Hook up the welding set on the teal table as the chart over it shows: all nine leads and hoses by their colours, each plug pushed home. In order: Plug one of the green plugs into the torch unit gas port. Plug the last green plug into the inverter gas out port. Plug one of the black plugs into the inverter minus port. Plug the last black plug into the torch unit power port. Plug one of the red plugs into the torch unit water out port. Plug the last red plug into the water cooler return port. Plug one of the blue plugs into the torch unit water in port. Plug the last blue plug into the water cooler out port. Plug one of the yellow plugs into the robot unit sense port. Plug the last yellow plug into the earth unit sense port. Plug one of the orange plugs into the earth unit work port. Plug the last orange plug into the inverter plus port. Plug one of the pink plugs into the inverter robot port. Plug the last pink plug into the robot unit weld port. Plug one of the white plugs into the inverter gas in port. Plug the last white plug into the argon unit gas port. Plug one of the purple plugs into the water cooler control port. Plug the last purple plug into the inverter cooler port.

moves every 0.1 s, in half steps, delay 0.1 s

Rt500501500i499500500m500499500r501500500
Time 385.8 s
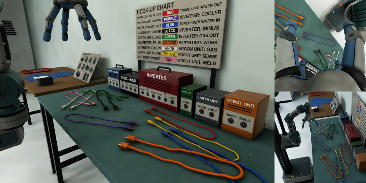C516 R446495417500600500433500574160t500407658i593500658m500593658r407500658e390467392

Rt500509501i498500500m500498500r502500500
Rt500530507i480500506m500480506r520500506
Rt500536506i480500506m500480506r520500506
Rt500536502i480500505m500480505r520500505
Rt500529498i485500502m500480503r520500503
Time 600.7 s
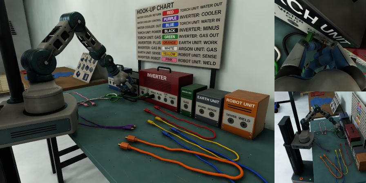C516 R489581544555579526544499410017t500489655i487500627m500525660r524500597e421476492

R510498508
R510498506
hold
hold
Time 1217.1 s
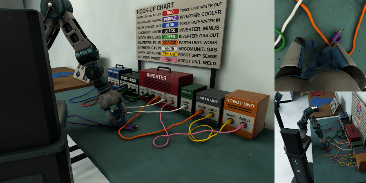C516 R480591443539592499469512406025t500478657i488500629m500521657r524500597e423466445

hold
R500502500501500501500
R499502501
R489502503
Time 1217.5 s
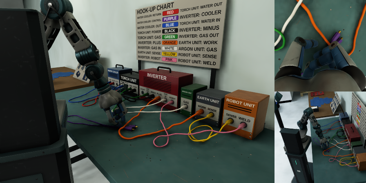C516 R480591443539592499469512406025t500478657i488500629m500521657r524500597e423466445

R479502508
R472502510500502500500
R474502511
R483502517
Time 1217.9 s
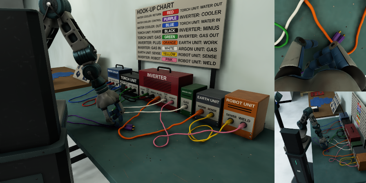C516 R476591445539592499469512406024t500478657i488500629m500521657r524500597e421465446

R493502523
R499502528501502501500
R502502528
R501500525
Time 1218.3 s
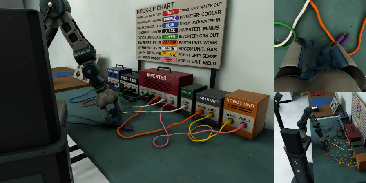C516 R475591449539592499468512406025t500478657i488500629m500522657r524500597e420465448

R500500527
R495500530
R489500530500502500500
R481500521
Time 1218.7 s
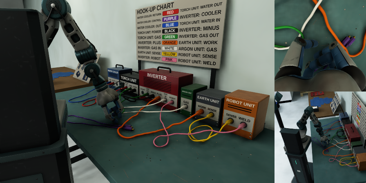C516 R474591456538592499467512406025t500478657i488500629m500522657r524500597e419465453

R474500511
R471500506
R471500506m500501501
R471500506500502500500e472498499
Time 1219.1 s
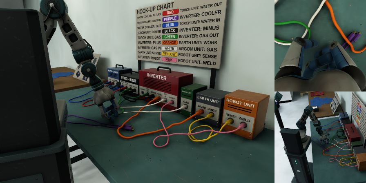C516 R469591457538592498467512406025t500478657i488500629m500522657r524500597e417465454

R471500506e470502497
R469500507e472498499
R472500507e482498502
R483500504m500501500
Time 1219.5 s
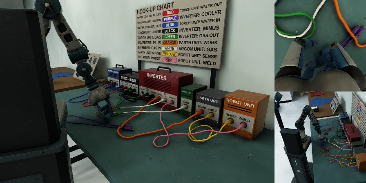C516 R463591459539592498466512407025t500478657i488500629m500522658r524500597e411465454

R493500502
hold
hold
R504482498m500499499
R507464495500498500500
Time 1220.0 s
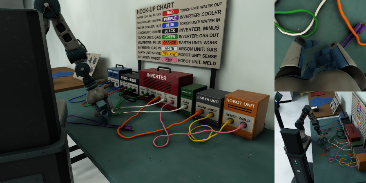C516 R462591459538592498466512407026t500478657i488500629m500523658r524500597e409463454

R511460491499486499500m500499500
R515468489497472500500
R520474486496464502500e484494467
R522476485496458502500
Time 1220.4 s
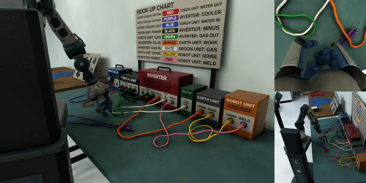C516 R464584458539592501475511404025t500478657i488500629m500522657r524500597e405460450

R524478482494452500500
R531480480496450499500
R536482478496446499500e521500479
R538484475496442499500e535498485
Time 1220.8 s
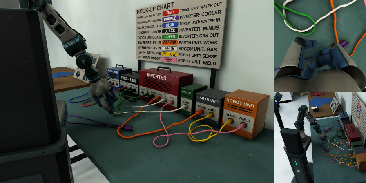C516 R469579455537592510508508401025t500478657i488500629m500522657r524500597e404460443

R540488476496442499500e545500489
R540492476494444498500e548504489
R536494478494448498500e549506490
R536496481497452497500e552506490
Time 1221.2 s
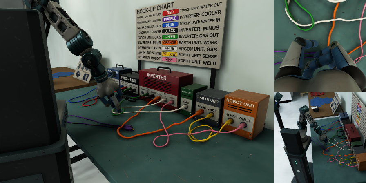C516 R477577450531593521547504412025t500478657i488500629m500522657r524500597e412460441

R533500484497456497500e555506490
R532502485497460497500e553506491
R529504488499470499500e551506491
R528506490499480499500e542506492
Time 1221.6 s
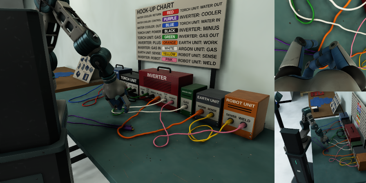C516 R484576446525593528575500433025t500478657i488500629m500522657r524500597e425461439

R517504493e527504494
R505502497
hold
R500500500500500500500
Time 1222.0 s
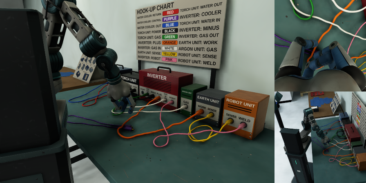C516 R487577445523593529579500438025t500478657i488500629m500522657r524500597e428462438

hold
R503508505
R509524516
R513536522500498500500
R511542521500496500500
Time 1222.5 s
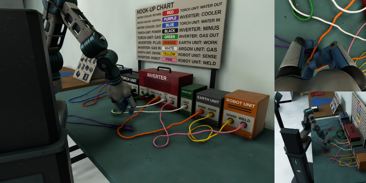C516 R488579447523593529579500438025t500478657i488500629m500522657r524500597e430463438

R506542514501496499500
R503538508501496499500
R502532504
R501524501500498500500
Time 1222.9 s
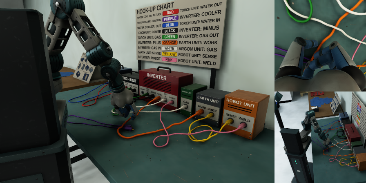C516 R490588450522593530580500440025t500478657i488500629m500522657r524500597e437467437

R500516500
hold
hold
hold
